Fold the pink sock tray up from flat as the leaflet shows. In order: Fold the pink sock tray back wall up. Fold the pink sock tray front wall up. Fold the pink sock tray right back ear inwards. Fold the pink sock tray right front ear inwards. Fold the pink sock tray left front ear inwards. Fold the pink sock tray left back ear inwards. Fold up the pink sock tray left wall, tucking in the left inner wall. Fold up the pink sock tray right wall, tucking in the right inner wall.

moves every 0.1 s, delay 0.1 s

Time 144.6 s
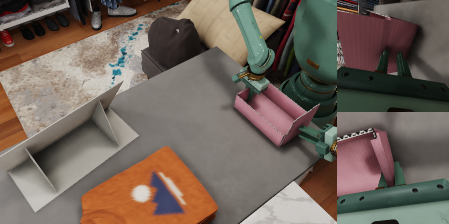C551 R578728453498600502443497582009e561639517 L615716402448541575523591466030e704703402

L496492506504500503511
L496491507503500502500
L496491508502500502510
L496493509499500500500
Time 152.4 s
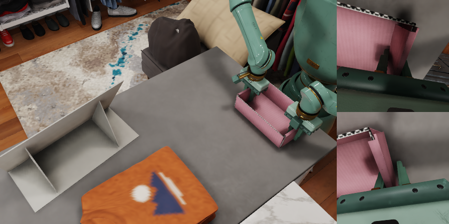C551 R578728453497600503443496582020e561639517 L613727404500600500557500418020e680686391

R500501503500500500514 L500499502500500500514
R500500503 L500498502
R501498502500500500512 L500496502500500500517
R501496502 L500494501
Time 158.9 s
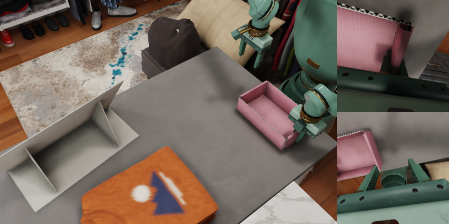C551 R573688465498600503442496582070e560615536 L615727401499600500557500418009e683686390

L501510502500500499505
hold
hold
hold
hold
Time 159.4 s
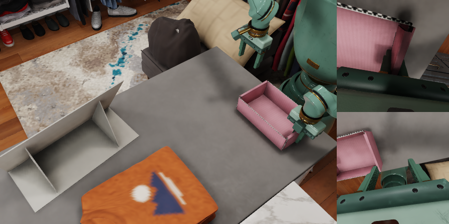C551 R573688465498600503442496582070e560615536 L615728401499600500557500418010e683686390

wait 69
L501503502
hold
L501501502500500500506
hold
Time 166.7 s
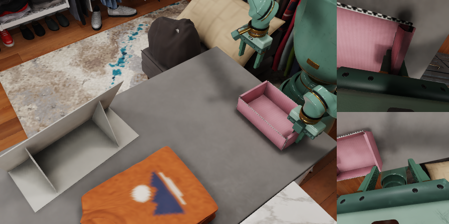C551 R573688465498600503442496582070e560615536 L615728401500600500557500418009e683686390

L501500502500500500514
hold
L500500503499500499495
hold
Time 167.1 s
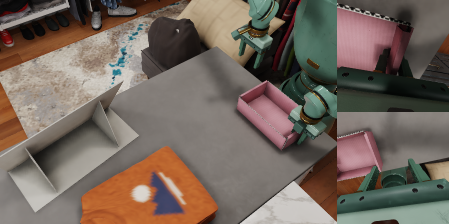C551 R573688465498600503442496582070e560615536 L616728401500600500557500418023e684686390

L500500502500500500500
R500501502 L500500502500500500495
L500500502500500500500
L500500502500500500497
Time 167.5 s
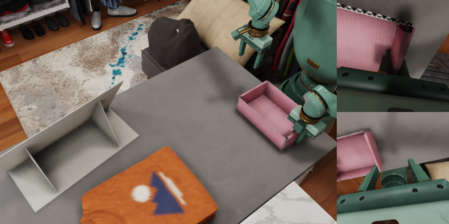C551 R573688465498600503442496582070e560615536 L616728401500600499557499418013e683686390

hold
L500499501500500500503
L500499501500500500507
L499498502
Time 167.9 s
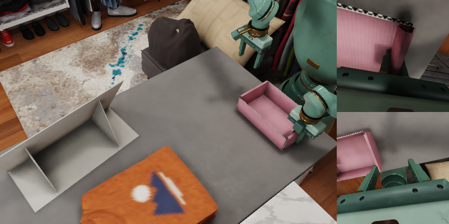C551 R573688465498600503442496582070e560615536 L616728401500600500557500418018e683686390

L499498502499500500506
L500497502
L500497502500500500506
L500497503
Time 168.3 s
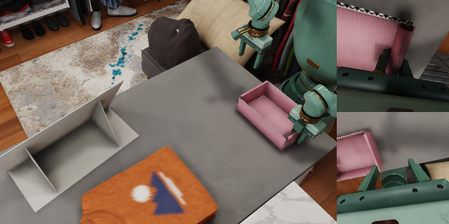C551 R573688465498600503442496582070e560615536 L615727401500600499557499418030e683685389

L500497503
L500498502
hold
hold
hold
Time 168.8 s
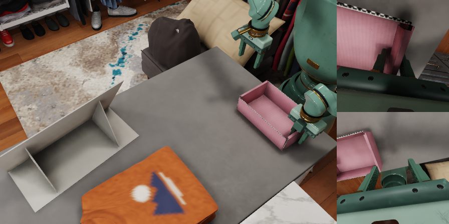C551 R573688465498600503442496582070e560615536 L615727401500600500557500418030e683685389

L500487502500500500506
L500475502500500500511
L499468502e499484491
L499468502500500500504
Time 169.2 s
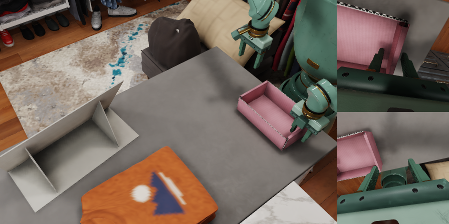C551 R573688465498600503442496582070e560615536 L615720401500600500557500418041e682681387

L498468502
L498469502500500499504
L500474502
L501479502500500500506
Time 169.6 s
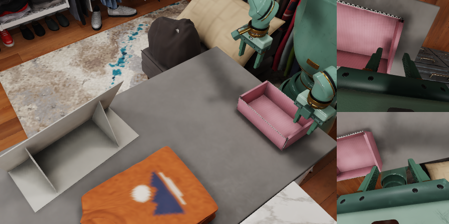C551 R573688465498600503442496582070e560615536 L615707401500600499557500418049e679672384

L503480501500500500500
L505478500500500500506
L507476498
L508475496500500500506
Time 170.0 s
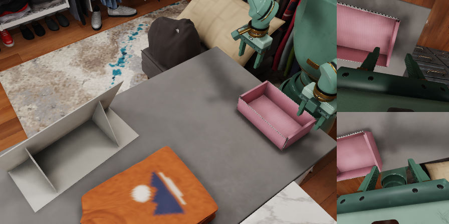C551 R573688465498600503442496582070e560615536 L616699401500600499557500418061e679665381

L510477495
L511480494500500499503
L511485494
L509489495
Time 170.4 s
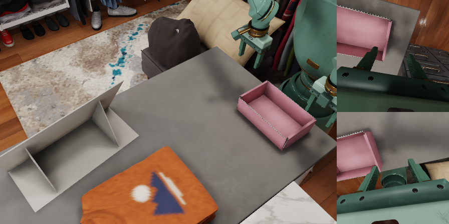C551 R573688465498600503442496582070e560615536 L621690397500600499557500418070e683657379

L505494498
hold
hold
hold
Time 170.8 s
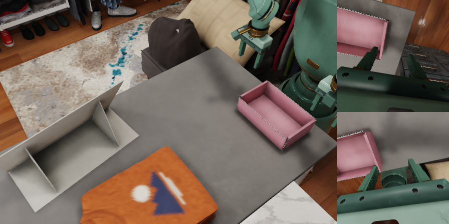C551 R573688465498600503442496582070e560615536 L623688396500600499557499418070e685654378

L500499502
hold
hold
hold
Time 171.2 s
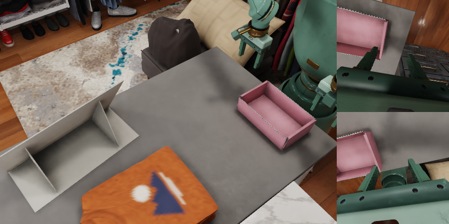C551 R573688465498600503442496582070e560615536 L623687396500600499557499418070e685654378

hold
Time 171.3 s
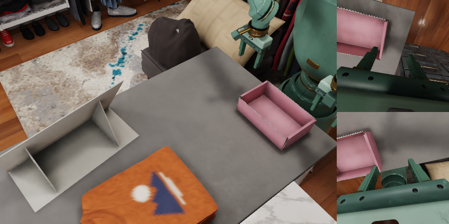C551 R573688465498600503442496582070e560615536 L623687396500600499557499418070e685654378

hold
hold
hold
hold
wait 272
done
